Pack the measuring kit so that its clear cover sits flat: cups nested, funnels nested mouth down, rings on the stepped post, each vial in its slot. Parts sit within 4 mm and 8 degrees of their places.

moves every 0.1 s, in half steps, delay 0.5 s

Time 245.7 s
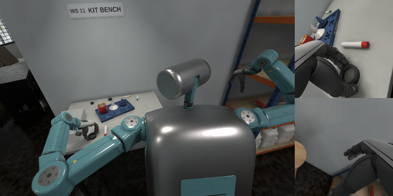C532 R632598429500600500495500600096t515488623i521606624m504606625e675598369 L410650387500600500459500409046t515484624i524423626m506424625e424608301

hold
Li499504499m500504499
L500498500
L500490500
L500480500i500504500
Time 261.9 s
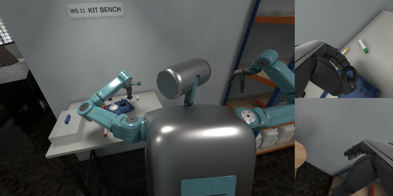C532 R632598429500600500495500600096t515488623i521606624m504606625e675598368 L458628462501600499528499404035t515480624i525430625m507430625e416608391

L492522503
L498516499
Lt502492499i499505500
L500500500
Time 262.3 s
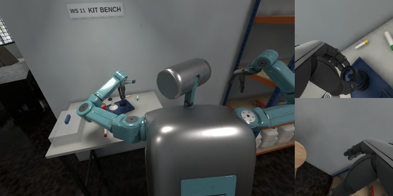C532 R632598429500600500495500600096t515488623i521606624m504606625e675598368 L446631467501600499547499412035t515480624i525430625m507430625e416609390

hold
hold
hold
L500502500501498498500
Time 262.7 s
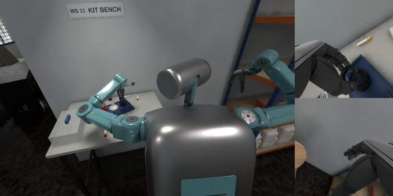C532 R632598429500600500495500600096t515488623i521606624m504606625e675598368 L445634467501600499548499412035t515480624i525430625m507430625e415610389

L502504501
L502508501
L501510498
L499512497
L500510500
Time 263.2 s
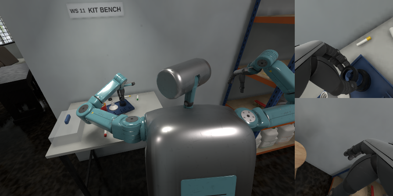C532 R632598429500600500495500600096t515488623i521606624m504606625e675598368 L445634467501600500548499412035t516480624i524430626m507430625e415610389

L500510500
L500510500t500493499
L500510500e495496496
L502510501
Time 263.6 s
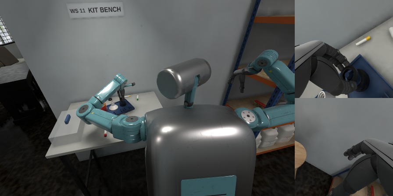C532 R632598429500600500495500600096t515488623i521606624m504606625e675598368 L445636467502600500549499413035t516480624i524430626m507430625e415611389

L500508500
L500508500
L501508498
hold
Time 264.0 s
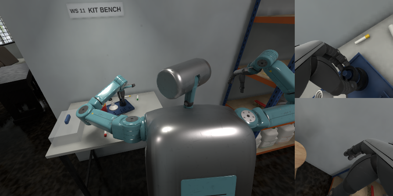C532 R632598429500600500495500600096t515488623i521606624m504606625e675598369 L445638467501600500549499413035t516480624i524430626m507430625e415611388

L500502500
hold
hold
Lt500496499i499502499m500501500
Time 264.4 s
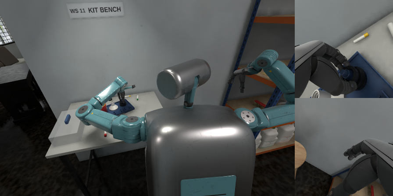C532 R632598429500600500495500600096t515488623i521606624m504606625e675598369 L445640467501600500549499413035t515480624i524430626m507430625e414611388

Lt500499500i500500501m500501500
Lt500501500i500499500m500499500
Lt500502500i500499500m500498500
Lt500502500i500498499m500497500
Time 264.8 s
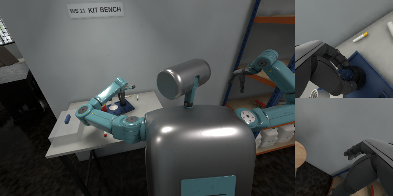C532 R632598429500600500495500600096t515488623i521606624m504606625e675598369 L445641467501600500549499413035t515480624i524430626m507430625e414611388

Lt500503500i500497500m500497500
Lt500506500i500491500m500494500
Lt500503500i500493500
Lm500496500
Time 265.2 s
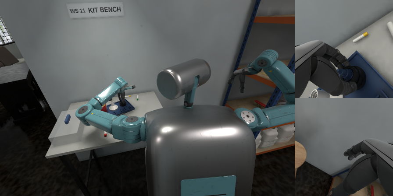C532 R632598429500600500495500600096t515488623i521606624m504606625e675598369 L445641467502600500549499413038t515481624i524428626m507428625e414611388

hold
Li499500499
hold
hold
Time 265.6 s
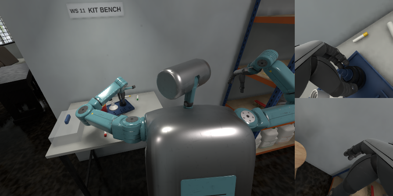C532 R632598429500600500495500600096t515488623i521606624m504606625e675598369 L445641467502600500549499413049t515486624i524421626m507422625e414611388

hold
L500488500
L500476500
L501462498
L498454499501500503500
L488454508501492503500
L475462518499482502500
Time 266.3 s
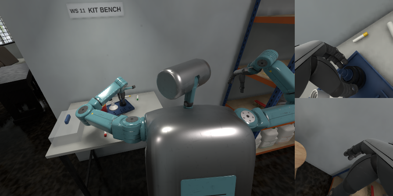C532 R632598429500600500495500600096t515488623i521606624m504606625e675598369 L445640467502600500549499413050t515486624i523420625m507421625e414611388

L461480525500472500500
L452496532500466500500
L447504534500462500500
L446506536501462503500
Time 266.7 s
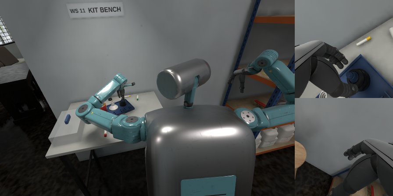C532 R632598429500600500495500600096t515488623i521606624m504606625e675598369 L444632467501600500549500413050t515486624i523420625m507421625e416608390

L447506534501462503500
L449506535502462501500
L449506535502462501500
L449506535501462503500
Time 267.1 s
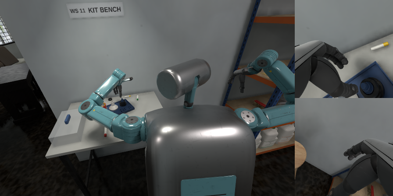C532 R632598429500600500495500600096t515488623i521606624m504606625e675598369 L436629473501600500567499425050t515486624i523420625m507421625e419607395

L452512532499464502500e536486534
L457522530499468502500
L468530524502478501500
L480538516502486501500
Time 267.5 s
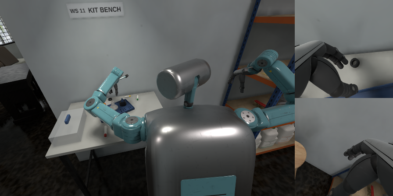C532 R632598429500600500495500600096t515488623i521606624m504606625e675598369 L424630480501600500585500447050t515486624i523420625m507421625e424606402

L490540509
L496536505
L498530504
L499524502
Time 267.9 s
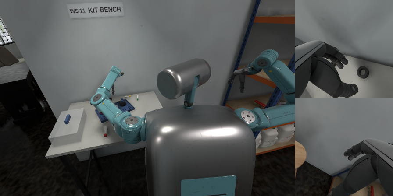C532 R632598429500600500495500600096t515488623i521606624m504606625e675598369 L415633487500600500595499470050t515486624i523420625m507421625e432605409

L500514500
hold
hold
hold
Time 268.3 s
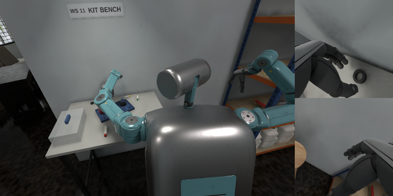C532 R632598429500600500495500600096t515488623i521606624m504606625e675598369 L413641488500600500597500474050t515486624i523420625m507421625e433608410

L500504504t500498500m500501500
L500510506t500494499i500502500m500503499
L499512508t500499500i501500500m500501500
L500512506t500496500i500503500m500502500
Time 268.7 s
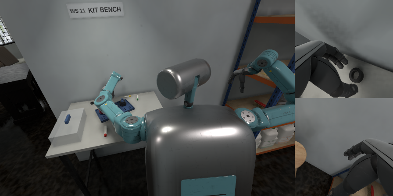C532 R632598429500600500495500600096t515488623i521606624m504606625e675598369 L413644488500600500597500474050t515486624i523420625m507421625e433609409

L501512507t500501500i500502500m500500501
L500512504t500501500
L497512501
L498512499
L498510499
